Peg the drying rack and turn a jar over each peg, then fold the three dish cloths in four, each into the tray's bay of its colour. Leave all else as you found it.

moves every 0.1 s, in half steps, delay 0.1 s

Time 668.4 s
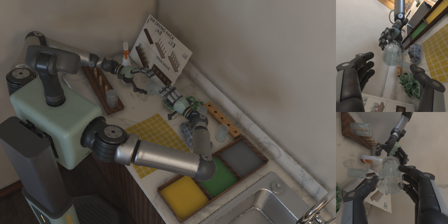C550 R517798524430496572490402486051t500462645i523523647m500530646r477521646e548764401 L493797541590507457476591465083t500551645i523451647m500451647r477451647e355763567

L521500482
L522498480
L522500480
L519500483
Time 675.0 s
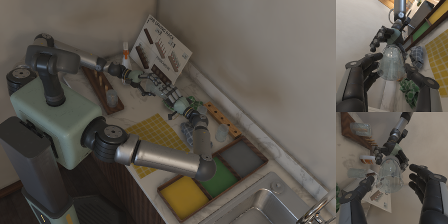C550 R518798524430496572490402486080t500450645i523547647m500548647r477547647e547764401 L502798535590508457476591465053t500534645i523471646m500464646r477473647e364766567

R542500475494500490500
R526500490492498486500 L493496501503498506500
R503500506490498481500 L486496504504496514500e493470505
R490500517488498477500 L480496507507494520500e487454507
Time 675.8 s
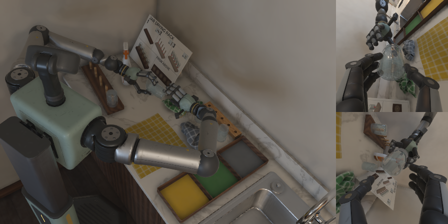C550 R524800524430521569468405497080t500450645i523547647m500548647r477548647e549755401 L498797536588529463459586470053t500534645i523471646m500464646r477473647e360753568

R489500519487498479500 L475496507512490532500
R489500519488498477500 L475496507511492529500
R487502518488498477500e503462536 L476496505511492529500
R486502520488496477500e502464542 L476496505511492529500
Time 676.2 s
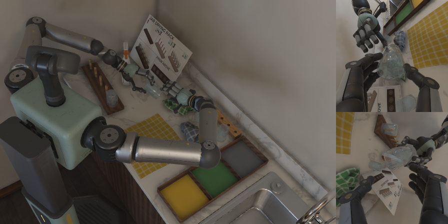C550 R522801528434538565454412505080t500450645i523547647m500548647r477548647e549749407 L493798538581551472443577473053t500534645i523471646m500464646r477473647e360742568

R488500521489496478500e500470541 L476496505511492529500
R489502519488498480500 L477498508511490529500
R487500518488498477500 L478496506513492530500
R486500520488498477500 L478494506511492529500e543442485
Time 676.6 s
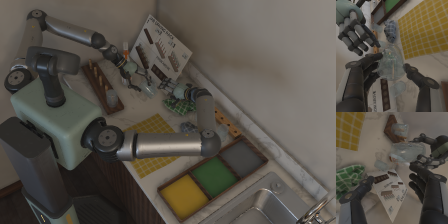C550 R520802533440554559440421511080t500450645i523547647m500548647r477548647e549742414 L488798540569570482428565474053t500534645i523471646m500464646r477473647e364731566

R486502520488498480500 L476496505510492531500
R488504521489498478500 L475496507512490532500
R489504519488498477500 L477498508511490529500
R489500519488498477500 L477496508511492529500
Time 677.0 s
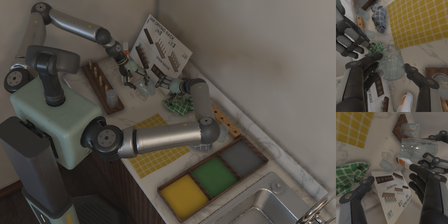C550 R518803538449568553427433516080t500450645i523547647m500548647r477548647e548734424 L483798541552585492417548474053t500534645i523471646m500464646r477473647e373719562

R488500521488498477500 L469498510511492529500
R486502522488498477500 L455498518511492529500
R484504525488498480500 L439502530511492529500e515468481
R480508532488498480500 L428504538510492526500e499474486
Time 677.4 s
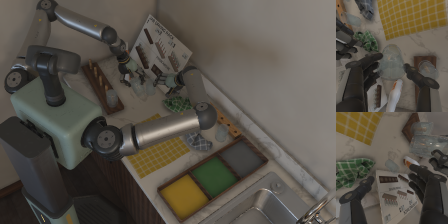C550 R516804543462581544416449520080t500450645i523547647m500548647r477548647e543726437 L474798545530595503409529471053t500534645i523471646m500464646r477473647e381710557

R475510541488498477500 L424504542510492524500e488484493
R472514551488498477500 L421506543509494521500e483490497
R469516556488498480500 L421506543507494520500e482490499
R468518558488498480500 L421506543506494522500e485492498
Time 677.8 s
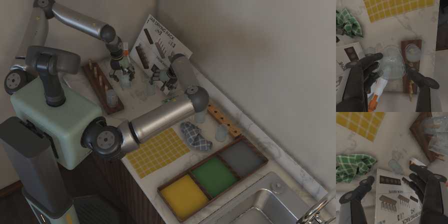C550 R512806551473589537410463522080t500450645i523547647m500548647r477548647e536722451 L460800553514599509407517468053t500534645i523471646m500464646r477473647e379707556

R469516556491498479500 L424506542508494523500e487494499
R469518556491498479500 L425504547508494518500e484496500
R470518557488498480500 L429504552506496515500e477500503
R470518557490498481500 L439504560504498509500e472506505
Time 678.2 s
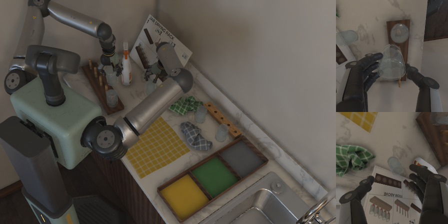C550 R505811564486595529405479523080t500450645i523547647m500548647r477548647e522720470 L442802564499599515407504464053t500534645i523471646m500464646r477473647e373706556

R469520556491498479500 L446502568502498505500
R472528551490498481500 L450500573
R475536544493498484500 L452500574
R485540526497498489500e444552542 L453502572
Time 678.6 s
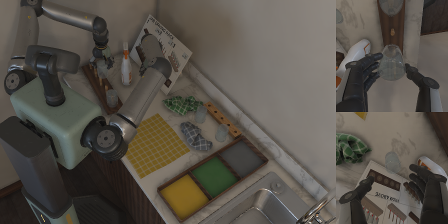C550 R499817577499598520403495522080t500450645i523547647m500548647r477548647e501724488 L430803579494599515407500463053t500534645i523471646m500464646r477473647e365708557

R493538508e475550525 L455500571
R501532498e493540512 L458500570
R503522495e495532509 L456500570
R500510496 L454502570
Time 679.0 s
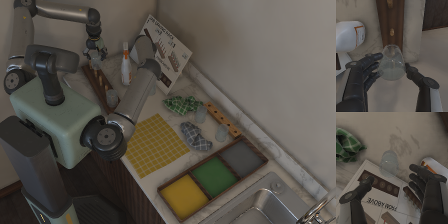C550 R497825581504598518402500521080t500450645i523547647m500548647r477548647e494733493 L419804596494599515407500463053t500534645i523471646m500464646r477473647e358710558

L453504572e493510505
L458506563e500508504
L468506549i500507499
L477508533
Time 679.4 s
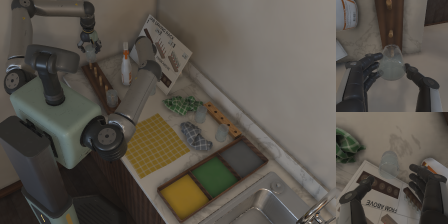C550 R496827581504598519402500521080t500450645i523547647m500548647r477548647e495735493 L407806613494599516407500463053t500534645i523471646m500464646r477473647e355713559

L486506520
L493504508
hold
hold
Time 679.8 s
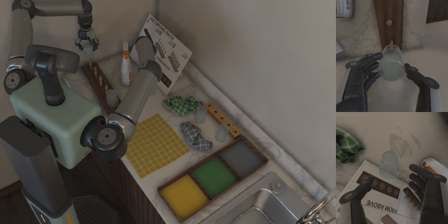C550 R497827581504598519402500521080t500450645i523547647m500548647r477548647e495735493 L405807618493599516407500463053t500534645i523471647m500464646r477473647e354715560

hold
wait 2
R502500492 L503496495
L504494493
hold
